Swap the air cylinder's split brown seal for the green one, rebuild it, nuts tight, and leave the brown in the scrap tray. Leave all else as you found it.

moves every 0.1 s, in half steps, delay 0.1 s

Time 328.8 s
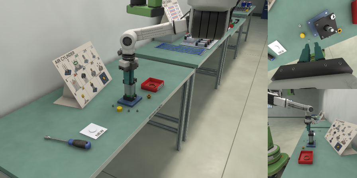C527 R488636527500600500561500579019e568554524

R502568458500414500500
R502580461500420500500
R499588469500438500500e483548489
R500584479500458500500
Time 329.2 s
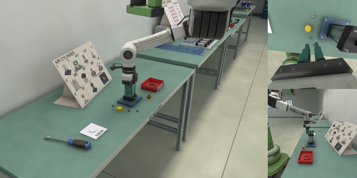C527 R489650520500600500514500599019e565558523

R501566488500476500500
R500542496
R500520500
hold
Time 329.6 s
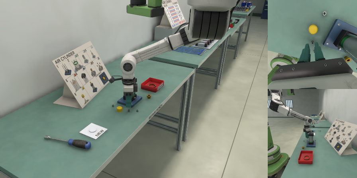C527 R489662518500600500499500600019e562566521

hold
hold
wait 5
R500518500
R500536500
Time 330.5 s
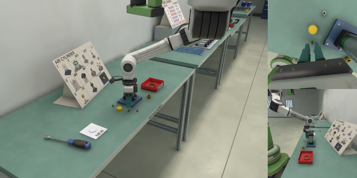C527 R489662518500600500499500600019e562567521

R502542499
R501534502
R500520500
hold
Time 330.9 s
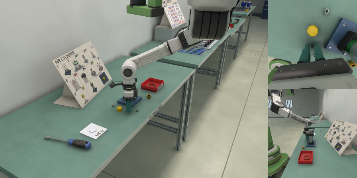C527 R489670518500600500499500600019e561570519

hold
R502500499500500500481
hold
hold
R500498500
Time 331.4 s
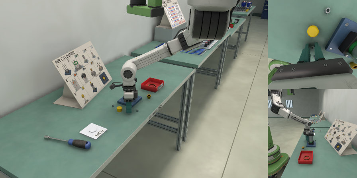C527 R489671518500600500499500600019e561571519

hold
hold
hold
hold
R500476500
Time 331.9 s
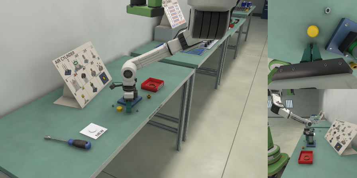C527 R489671518500600500499500600009e561571519

R501450502500496500500
R500420509500480500500
R502402517500460500500
R502398526499436498500e515430519
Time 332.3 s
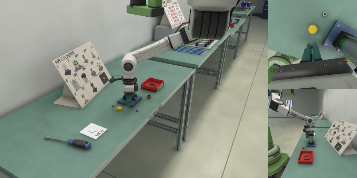C527 R489659519500600501489499599009e563565521

R504406534499418498500e515434515
R504418537499408498500e511436512
R506422537500406500500
R506426537500408500500
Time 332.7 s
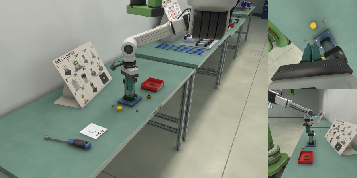C527 R490638527500600501430500571009e566547525

R505426538499408498500
R505426538499406498500
R504428537500406500500
R505444536500412500500
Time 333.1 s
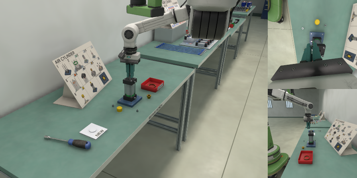C527 R491624534500600500402500520009e568538526

R504470532500420500500
R503516523500442500500
R502556512500466500500
R500564504
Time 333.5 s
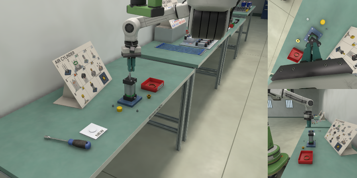C527 R492624540500600500405500469009e568537526

R499544503500496500500
R500522500
hold
hold
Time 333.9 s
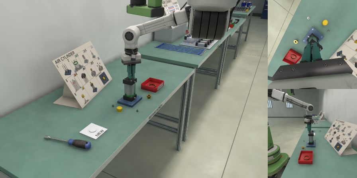C527 R491630540500600500405500468009e567541526

hold
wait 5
R502510499
R502520499
R502522499
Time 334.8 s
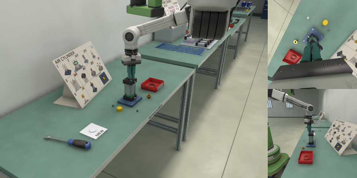C527 R492632540500600500405500468009e567541526

R500518500
hold
hold
R502502499
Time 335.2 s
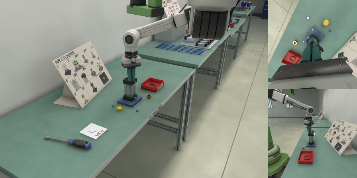C527 R492634540500600500405500468009e566544526

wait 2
R502502499500546500500
R502502499500590500500e504512498
R502502499500612500500
R500502500500614500500
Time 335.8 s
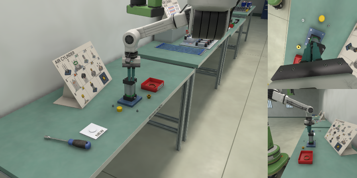C527 R492634540500600500400500508009e567544526

R500502500500614500500
R500502500500614500500
R500502500500614500500
R500502500500614500500
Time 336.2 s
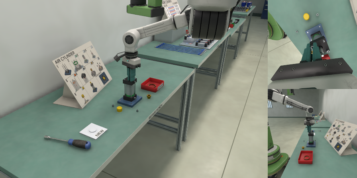C527 R492634540500600500437500578009e567545525

R500502500500614500500
R500502500501614502500
R500502500501614502500e505514497
R500502500500614500500
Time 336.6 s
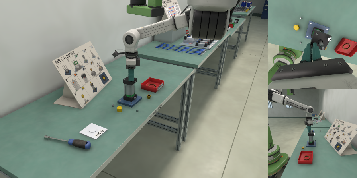C527 R492634540500600500513500599009e567546525

R500502500500614500500
R500502500500614500500
R500502500500614500500
R500502500500614500500
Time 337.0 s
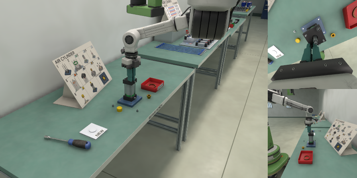C527 R492634540500600500581500559009e568548525

R500502500500616500500
R501502502500616500500e503518496
R501502502500614500500
R501502502500614500500
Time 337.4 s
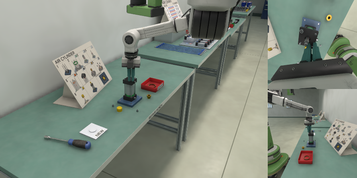C527 R491634540500600500596500472009e569551524

R501502502500614500500
R501502502500614500500
R501502502500614500500
R501502502500608500510
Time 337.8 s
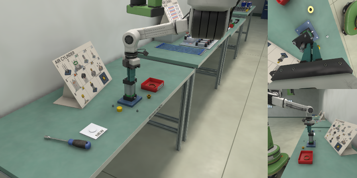C527 R491635540500600500554500416009e569553524

R503502501500570500505
R503502501502528499500
hold
R500500500500492500500
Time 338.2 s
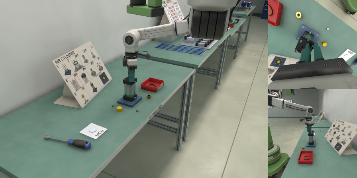C527 R492635540500600500516500401019e570555523

R500498500500456500500
R500498500500416500500
R499498498500392500500
R499498498500388500500
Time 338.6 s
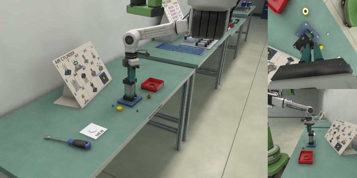C527 R492635540500600500553500415014e570553524

R500500500500388500500
R500500500500388500500e496494502
R500498500500388500500
R500498500500388500500
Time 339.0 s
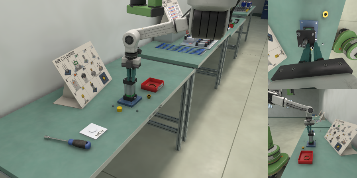C527 R492635540500600500598500480014e569551524

R500498500500388500500
R500500500500388500500
R500498500500390500500
R502498499500390500500
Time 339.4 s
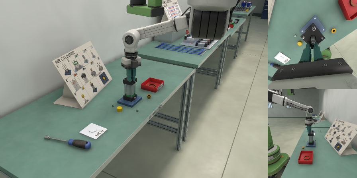C527 R491635540500600500582500557014e568549525

R502500499500388500500
R500500500500388500500
R498498501500388500500
R500498500500388500500e500500500
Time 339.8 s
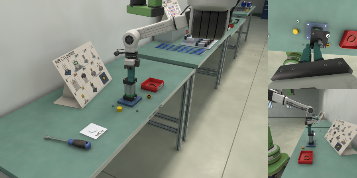C527 R492635540500600500516500599014e567547525

R502500499500388500500
R502500499500388500500
R500498500500388500500
R499498498500388500500
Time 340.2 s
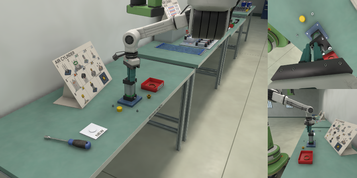C527 R492634540500600500440500580014e567546525

R499500498500388500500
R500498500500388500500
R500498500500388500500
R500498500500388500486
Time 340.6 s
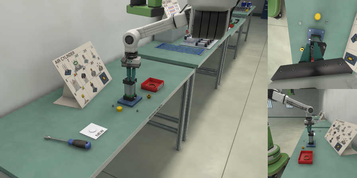C527 R492634540500600500401500512014e567544526

R500500500500388500500
R500500500500396500500
R500500500500434500500
R500500500500474500500
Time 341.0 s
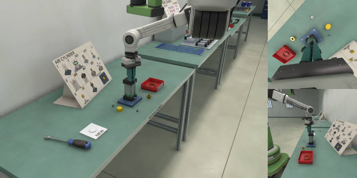C527 R492634540500600500420500441009e566543526

hold
hold
hold
hold
R500500500500544500500e502506499
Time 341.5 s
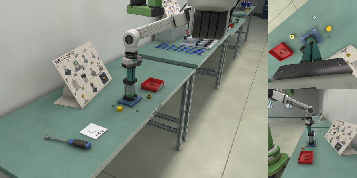C527 R492634540500600500423500437009e566543526

R500500500500590500500
R500500500500610500500
R500500500500612500500
R500500500500612500500
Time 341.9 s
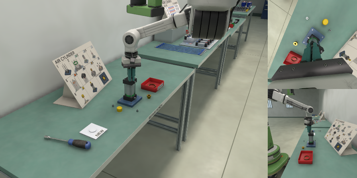C527 R492634540500600500400500492009e567544526

R500500500500612500500e504512498
R500500500500612500500
R500500500500612500500
R500500500500612500500
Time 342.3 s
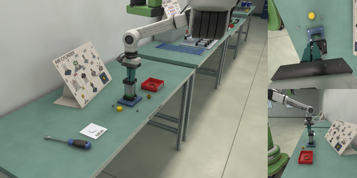C527 R492634540500600500426500567009e567546525

R500500500500612500500
R500500500500612500500
R500500500500610500500
R500500500500610500500
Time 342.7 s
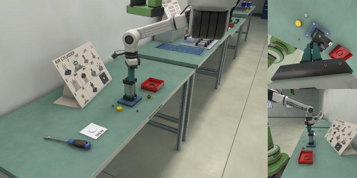C527 R492634540500600500497500600009e567547525

R500500500500612500500
R500500500500612500500
R500500500500612500500e505512497
R500500500500612500500
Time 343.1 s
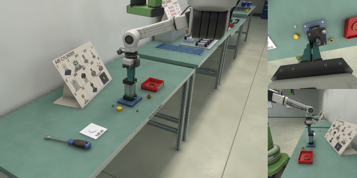C527 R492635540500600500562500579009e568547525

R500500500500612500500
R500500500500612500500
R500500500500612500500
R500500500500612500500
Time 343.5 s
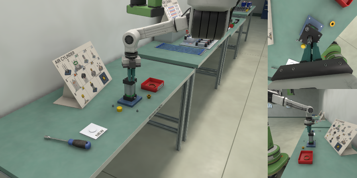C527 R492635540500600500600500500009e569550525

R500500500500612500500e503516496
R500500500500612500500
R500500500500612500500
R500500500500612500500
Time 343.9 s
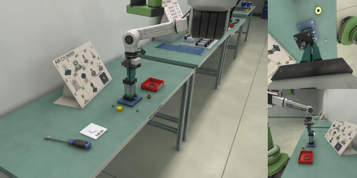C527 R492635540500600500576500435009e569552524

R500500500500604500510
R500498500500566500505
R500498500500526500500
hold
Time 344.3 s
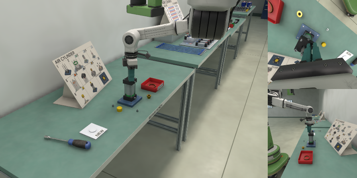C527 R492635540500600500518500402009e570554523

R500500500500492500500
R500500500500454500500
R500500500500414500500
R500500500500394500500
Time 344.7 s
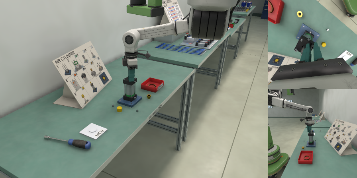C527 R492635540500600500528500404014e569554524

R501500497500390500500
R502498499500388500500
R500498500500388500500
R500500500500388500500
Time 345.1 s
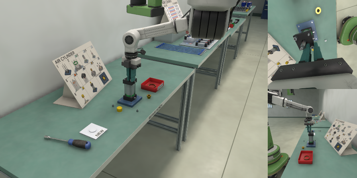C527 R492635540500600500588500452014e569551524

R500500500500388500500
R500498500500388500500e498498501
R500498500500388500500
R502500499500388500500
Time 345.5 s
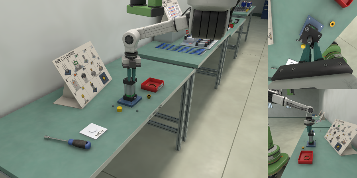C527 R492634540500600500595500530014e568549525

R500498500500388500500
R499500498500388500500
R500500500500388500500
R500500500500388500500
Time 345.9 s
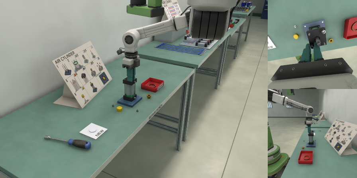C527 R492635540500600500535500594014e567547525

R500498500500388500500
R500498500500388500500
R502500499500388500500
R499500498500388500500
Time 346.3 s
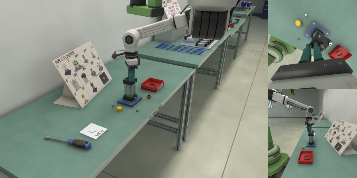C527 R492634540500600500466500594014e567546525

R499500498500388500500
R500498500500390500500
R503498501500390500500e500502500
R500500500500388500500
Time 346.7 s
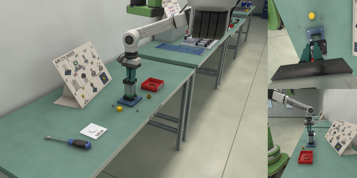C527 R492635540500600500409500541014e567544526

R500500500499388498486
R500498500499388498500
R502498499500396500500
R502500499500432500500
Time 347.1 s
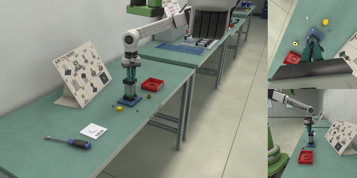C527 R491634540500600500407500462014e566544526

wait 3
R500500500500500500500
hold
hold
R500500500500544500500
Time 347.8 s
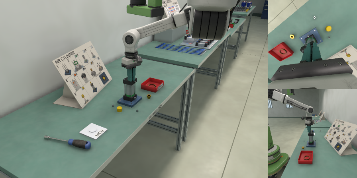C527 R492634540500600500423500437009e566543526

R500500500500590500500
R500500500500610500500
R500500500500612500500e504510498
R500500500500612500500
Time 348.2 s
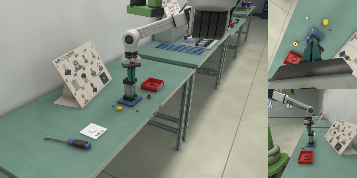C527 R492634540500600500402500482009e566544526

R500500500500612500500
R500500500500612500500
R500500500500612500500
R500500500500612500500
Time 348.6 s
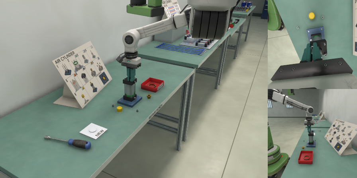C527 R492634540500600500425500567009e567545525

R500500500500612500500
R500500500500612500500
R500500500500610500500e504512498
R500500500502610499500
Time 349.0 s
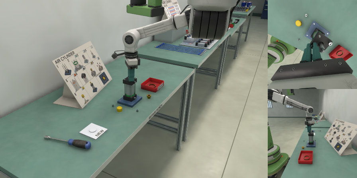C527 R491635540500600499496501600009e567547525

R500500500502612499500
R500500500500612500500
R500500500501612502500
R500500500500612500500
